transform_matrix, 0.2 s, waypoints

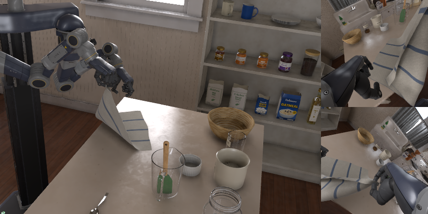R 340 281 239, 9 -1 -100, 64 77 5, 0, tips 18 37 106, 19 50 107, 6 45 62, -10 43 56, -22 42 51. L 172 423 96, 17 -22 -96, -82 -57 -1, 27, tips 16 -18 106, 16 -75 108, 6 -44 74, -10 -41 65, -21 -39 59. Camera 1602 -218 904, -75 46 -48, 48 87 7
right matrix: -0.766 0.637 0.088 0.340 0.639 0.769 -0.007 0.281 -0.072 0.051 -0.996 0.239; gripper: 0.000; thumb: 0.018 0.037 0.106; index: 0.019 0.050 0.107; middle: 0.006 0.045 0.062; ring: -0.010 0.043 0.056; little: -0.022 0.042 0.051
left matrix: 0.547 -0.820 0.170 0.172 -0.788 -0.573 -0.225 0.423 0.281 -0.011 -0.960 0.096; gripper: 0.027; thumb: 0.016 -0.018 0.106; index: 0.016 -0.075 0.108; middle: 0.006 -0.044 0.074; ring: -0.010 -0.041 0.065; little: -0.021 -0.039 0.059

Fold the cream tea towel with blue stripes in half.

right matrix: -0.766 0.637 0.087 0.339 0.639 0.769 -0.006 0.291 -0.071 0.051 -0.996 0.253; thumb: 0.021 0.060 0.090; index: 0.024 0.031 0.091; middle: 0.006 0.045 0.063; little: -0.021 0.041 0.051
left matrix: 0.580 -0.802 0.142 0.185 -0.738 -0.591 -0.326 0.419 0.345 0.084 -0.935 0.076; gripper: 0.026; thumb: 0.016 -0.019 0.106; middle: 0.006 -0.044 0.075; ring: -0.010 -0.040 0.066
